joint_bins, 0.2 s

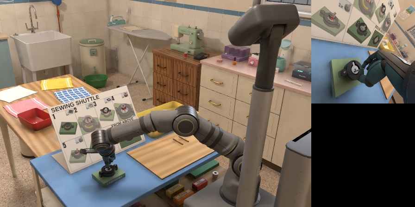R joints -47 49 0 64 -38 76 109, 492 305 64, 0 0 -100, 64 -77 0, 0, tips 15 30 90, 15 49 92, 6 36 62. Torso joints 534. Base. Camera -454 842 833, 70 -58 -41, -64 -77 0

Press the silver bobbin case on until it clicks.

127 111 128 137 129 135 124 65 127 119 129 127 137 128 128 128 128 128 128 128 128
